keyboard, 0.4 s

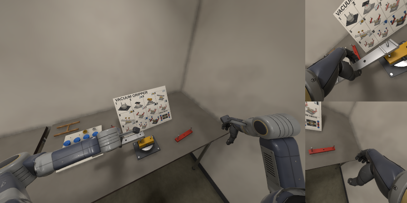R 365 438 297, 0 100 0, 33 0 94, 72, tips 15 3 124, 21 91 125, 4 90 125, -13 91 121, -28 91 109. L -182 525 305, 0 100 0, 41 0 -91, 26, tips 15 -28 124, 23 -69 125, 6 -69 125, -10 -43 56, -22 -42 51. Base. Camera 678, 0 61 79, 100 0 0

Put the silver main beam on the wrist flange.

R> x1 L> d82 r18 w34 x15
